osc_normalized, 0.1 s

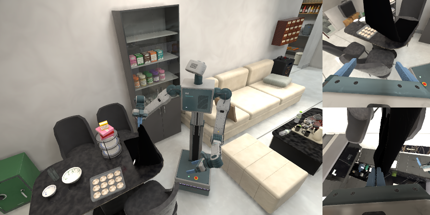R 602 -371 1388, 77 20 -61, -50 78 -38, 3. L 665 27 1099, 1 -83 -56, -94 19 -29, 110. Camera 1448 114 2162, -79 -28 -55, -29 96 -8

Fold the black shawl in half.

[0.001, -0.012, -0.094, -0.003, 0.033, 0.002, 0.99, 0.000, 0.000, 0.000, 0.000, 0.000, 0.000, -1.00]
